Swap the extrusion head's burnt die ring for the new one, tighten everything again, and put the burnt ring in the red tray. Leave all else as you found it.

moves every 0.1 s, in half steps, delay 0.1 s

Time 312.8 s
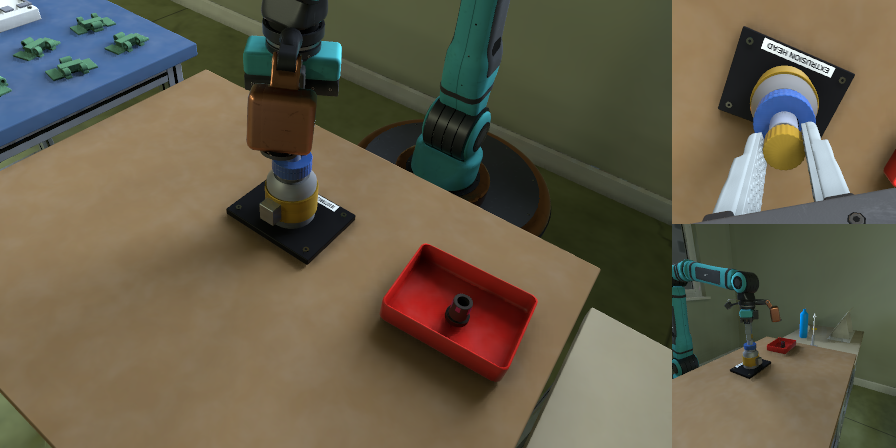C546 R490606391500600501599500488028

R500498500499646502500
R498498501499646502500
R498498501499646502500
R498498501499646502500
R498498501501644502500
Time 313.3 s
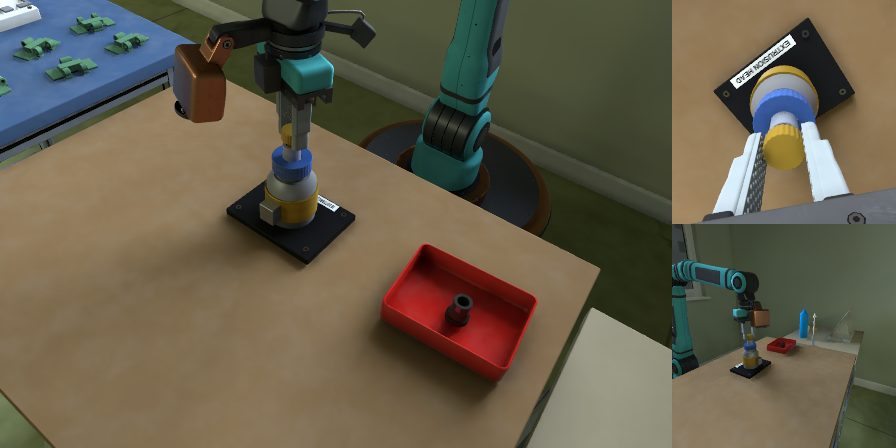C546 R490606391500600500542500409028

R498498501501644502500
R499498502501644502500
R499498502501646502500
R499498502501646502500
R499498502501646502500
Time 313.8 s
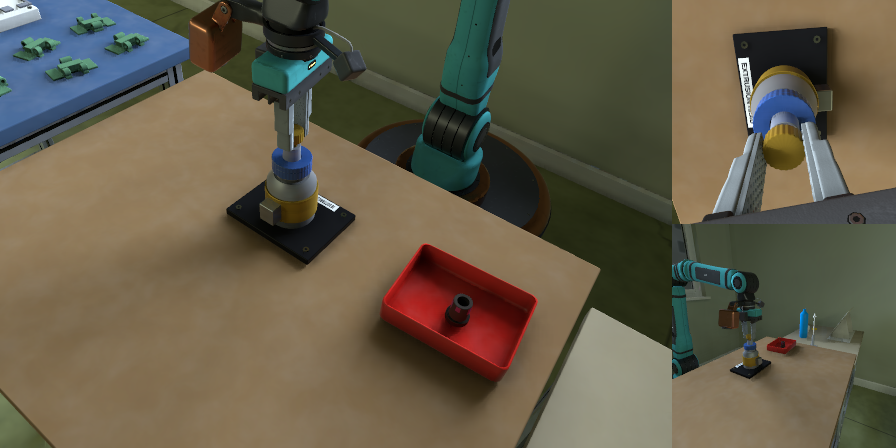C546 R490606391500600500445500417028

R499498502500646500500
R499498504500646500500
R499498504500644500500
R499498504500632500500
R499498504500590500500
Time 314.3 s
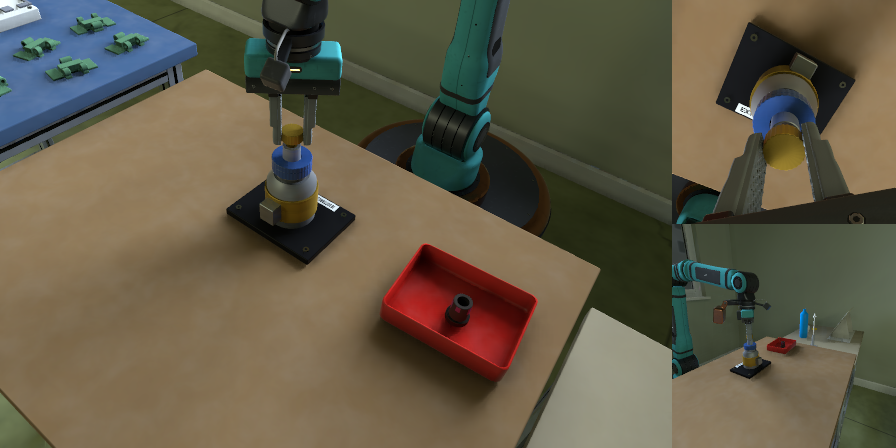C546 R490606390500600500401500514028

R499498504500548500500
hold
hold
hold
R501498502500500500500
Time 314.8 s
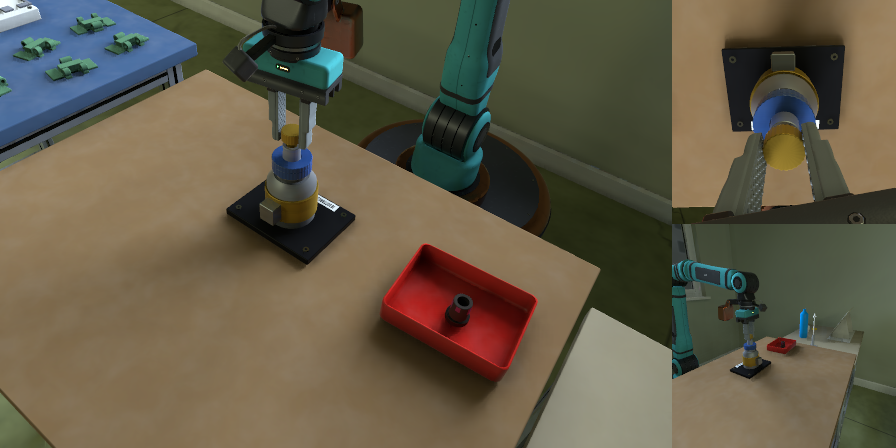C546 R490607390500600500410500543028

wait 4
R501498502500500500500
hold
hold
hold
R501498504500456500514
R501498504500412500510
R501498504500376500500
R503498503501362502500
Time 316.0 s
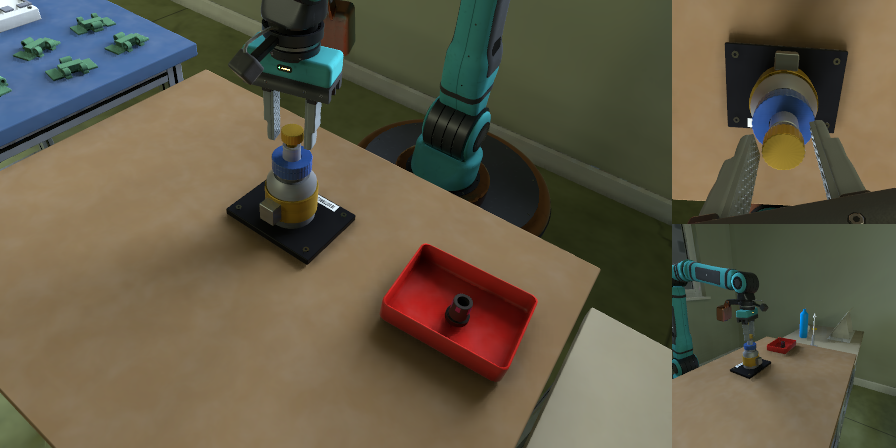C546 R490607391500600500401500517038

R502498501501356502500
R502498501501354502500
R501496502500354500500
R501498502500356500500
R501498502500356500500
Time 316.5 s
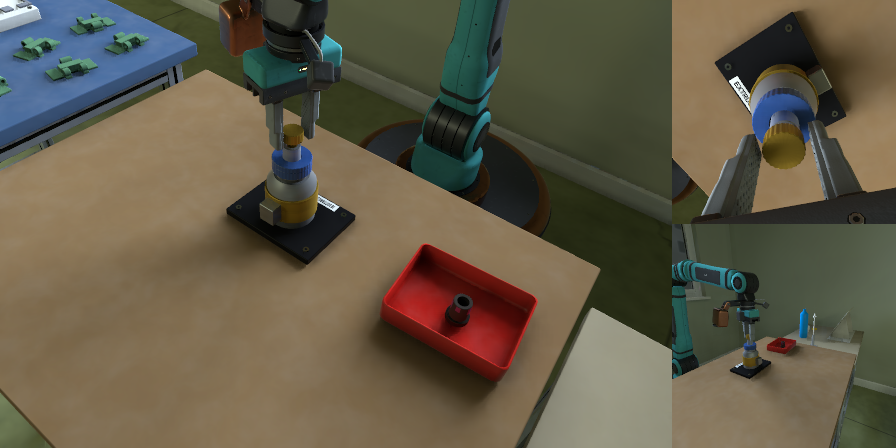C546 R490607391500600500433500426038

R502498501500356500500
R502496501500354500500
R501496502500354500500
R501496502498354501500
R501498502498354501500
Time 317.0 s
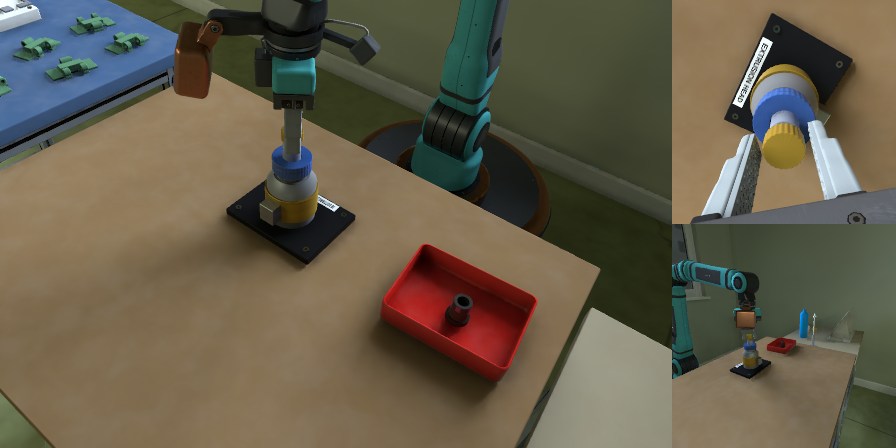C546 R490606391500600501527501404038

R501498502498356501500
R501498502500356500500
R501498502500356500500
R501498502500354500500
R501498502500354500500
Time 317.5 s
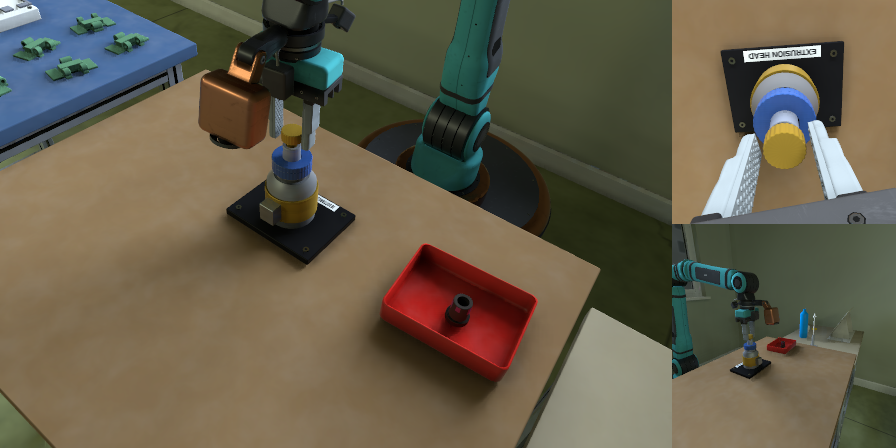C546 R490607391499600500593501463038

R501498502500354500500
R502498501500356500500
R502498501500356500500
R502496501502356499500
R501496502502354499500
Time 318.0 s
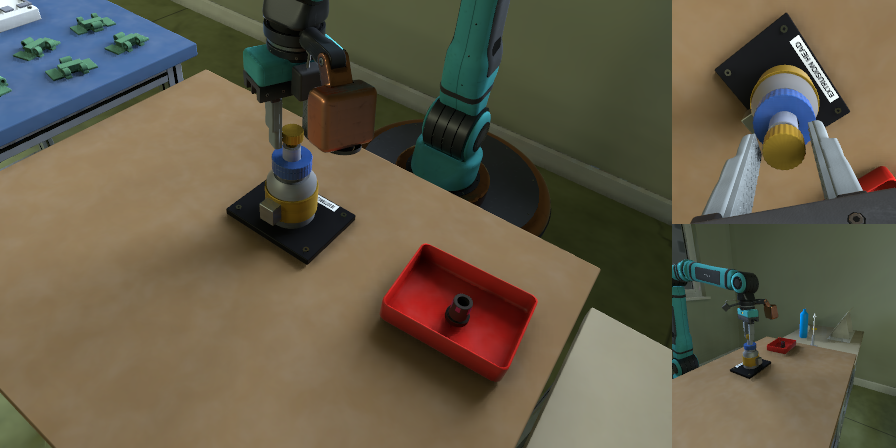C546 R490607391499600500574501567038

R501498502502354499500
R501498502502354499500
R501498502500404500462
R501498502500490500500
R501498502500574500500
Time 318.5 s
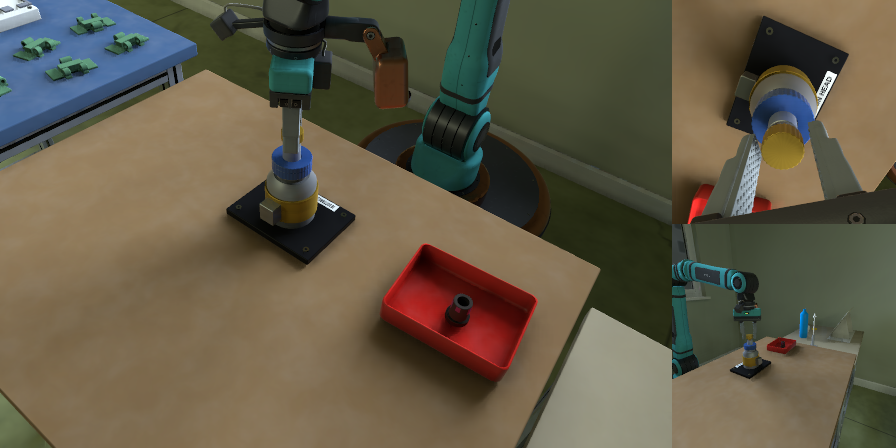C546 R490607391499600500493500600029

R501498504500622500500
R501498504500642500500
R501498502500646500500
R501498502500648500500
R501498502498648501500
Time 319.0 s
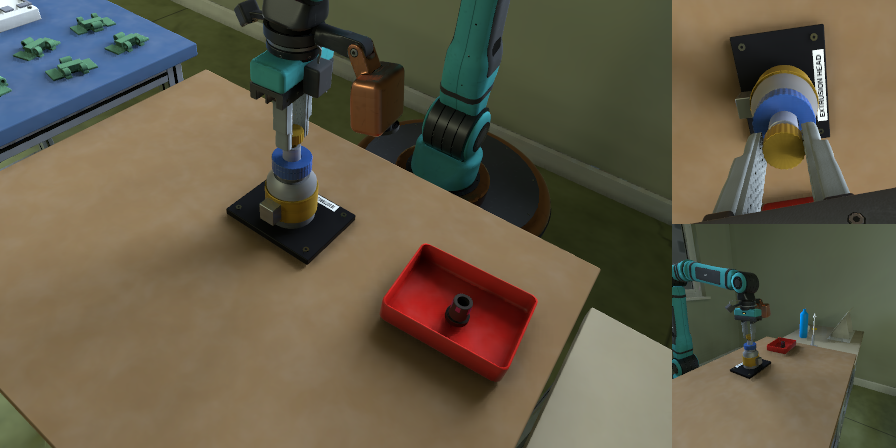C546 R490607391499600500560500580028

R501498502498646501500
R501498502498646501500
R501498502498644501500
R501498502498646501500
R501498502498646501500
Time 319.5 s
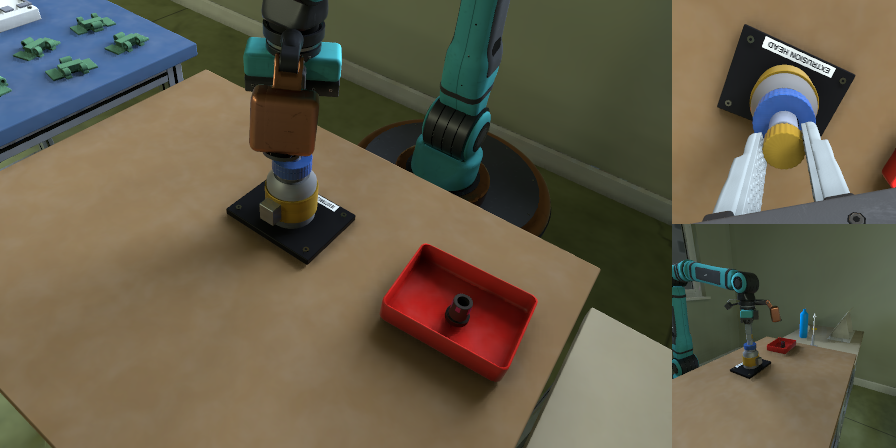C546 R490607391500600500599500490028

R501498502500646500500
R501498502500644500500
R501498502500644500500
R501498502500644500500
R501498502500646500500
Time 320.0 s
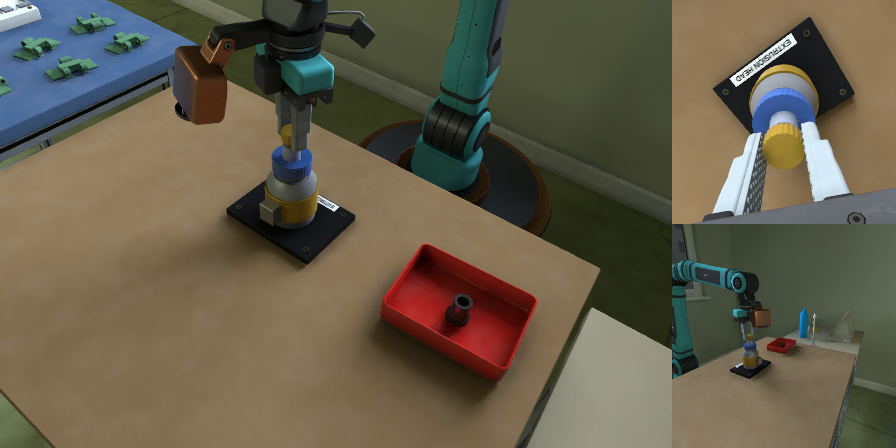C546 R490607391500600500544500410028

R501498502500646500500
R501498502500646500500
R501498502500646500500
R501498502500646500500
R501498502500646500500
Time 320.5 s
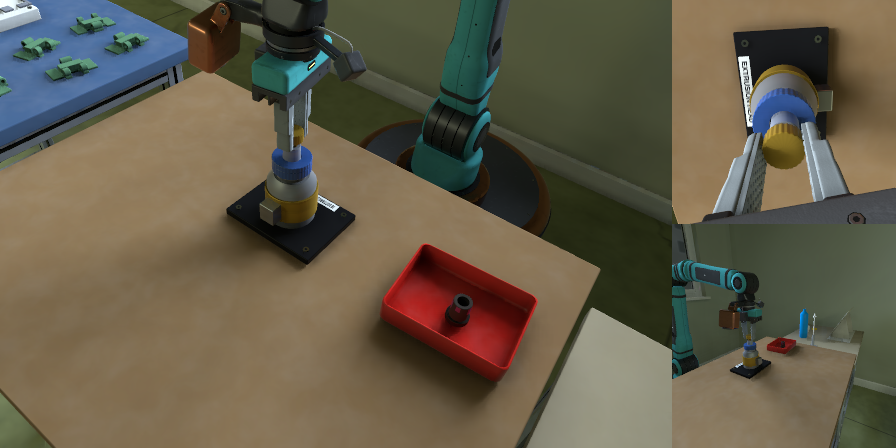C546 R490607391500600500438500422028

R501498502501644502500
R501498502500644500500
R501498502500644500500
R501498502500636500500
R501498504500596500500
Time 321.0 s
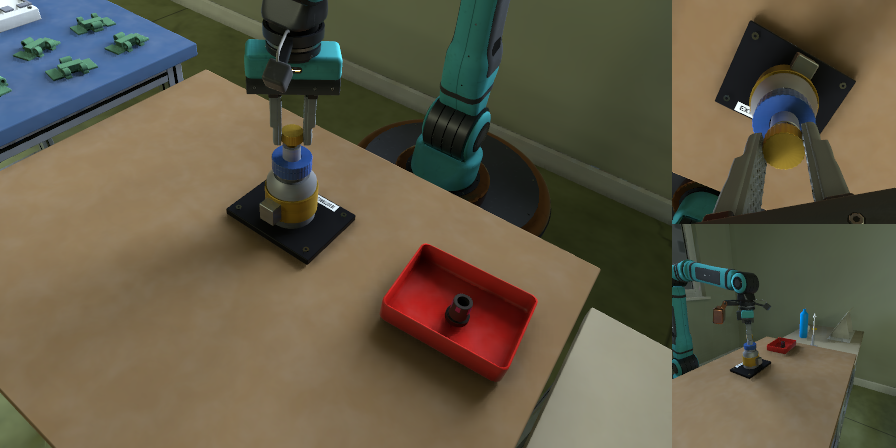C546 R490607391500600500400500501028

hold
hold
hold
hold
R501498502500500500500
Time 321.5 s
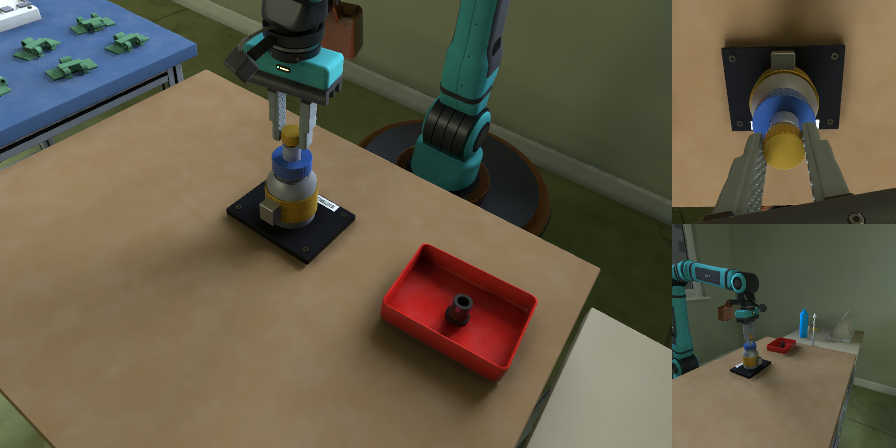C546 R490607391500600500409500542028

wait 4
R501498502501454502514
R501498504501410502510
R501498504500372500500
R502498501500360500500
R502498501500356500500
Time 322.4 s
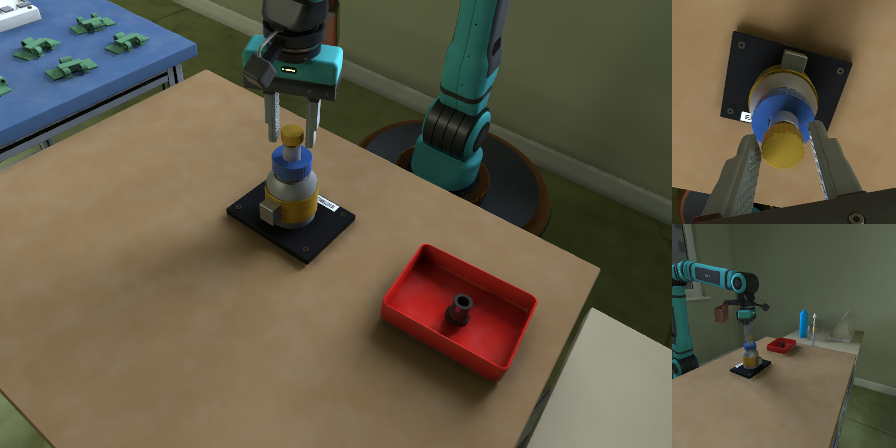C546 R490607391500600500400500506038

R502498499501354502500
R501496502501354502500
R501496502500354500500
R501498502500356500500
R501498502500356500500
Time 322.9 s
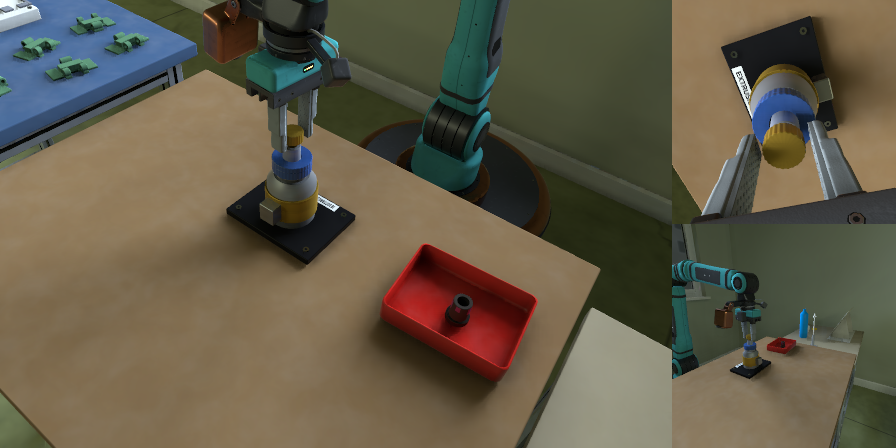C546 R490607391500600500442500418038

R502498501500356500500
R502498501500354500500
R501498502500354500500
R501498502500354500500
R501498502500356500500
